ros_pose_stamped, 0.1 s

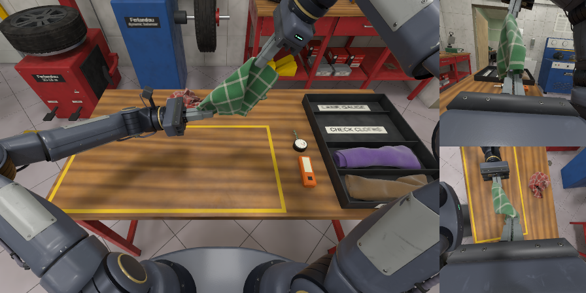R 494 -94 366, 18 45 -88, 98 -6 17, 2. L 475 32 223, 3 -99 13, -100 -3 0, 2. Base. Head 0 52. Camera 48 1 618, 61 0 -79, 0 -100 0
right_pose: {position: {x: 0.4936, y: -0.0939, z: 0.3665}, orientation: {x: -0.693, y: -0.677, z: -0.226, w: 0.102}}
right_gripper: {position: 0.0022}
left_pose: {position: {x: 0.4745, y: 0.0317, z: 0.2226}, orientation: {x: 0.472, y: -0.460, z: 0.541, w: 0.523}}
left_gripper: {position: 0.0019}
base: {forward: 0.0000, left: 0.0000, turn_left: 0.000}
head: {pan: 0.001, tilt: 0.909}

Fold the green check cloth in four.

right_pose: {position: {x: 0.4919, y: -0.1038, z: 0.3606}, orientation: {x: -0.698, y: -0.666, z: -0.236, w: 0.115}}
right_gripper: {position: 0.0031}
left_pose: {position: {x: 0.4779, y: 0.0432, z: 0.2362}, orientation: {x: 0.497, y: -0.494, z: 0.509, w: 0.500}}
left_gripper: {position: 0.0000}
